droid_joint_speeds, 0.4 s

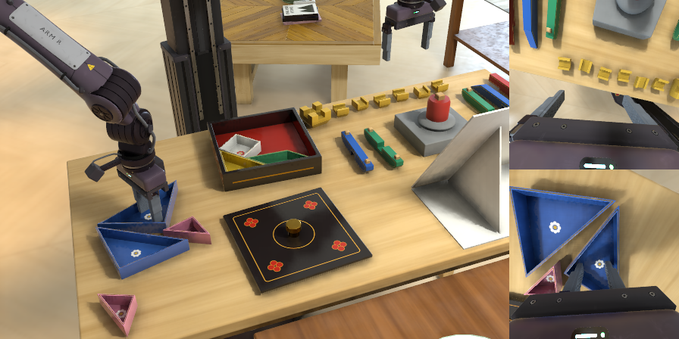R joints 76 59 -123 103 -47 -16 24, 356 -297 805, 0 0 -100, -96 -27 0, 40. L joints 83 114 -118 123 -58 -16 94, 204 449 904, 0 0 -100, 0 -100 0, 110. Torso joints 830. Base. Camera 1267 -450 1557, -74 32 -60, 44 90 -7

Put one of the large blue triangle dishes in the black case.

[-0.01, -0.01, 0.00, -0.01, 0.01, 0.00, 0.00, 0.42, 0.00, 0.00, 0.00, 0.00, 0.00, 0.00, 0.00, 0.00, 0.000, 0.000, 0.000, 0.000]
